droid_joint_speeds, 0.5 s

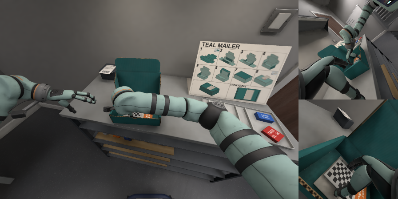R joints 89 17 -63 92 81 -125 131, 530 82 861, 0 0 -100, 100 -8 0, 60, tips 13 1 105, 18 73 105, 4 73 105. L joints 32 69 3 104 144 -87 -23, 486 280 944, 10 -37 -93, -25 89 -38, 81, tips 13 10 103, 18 -90 104, 3 -90 105. Torso joints 155. Base. Head 0 31. Camera 211 2 1268, 70 0 -71, 0 -100 0

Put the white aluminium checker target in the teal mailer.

[0.00, 0.00, 0.00, 0.00, 0.00, 0.00, 0.00, 0.16, 0.000, -0.023, -0.002, 0.000, 0.015, 0.000, 0.000, 0.016, 0.000, 0.00, 0.00, 0.00, 0.00, 0.00, 0.00, 0.00, 0.00, 0.000, 0.000, 0.000, 0.000, 0.000, 0.000, 0.000, 0.000, 0.000, 0.000, 0.000, 0.000, 0.000, 0.00, 0.00]
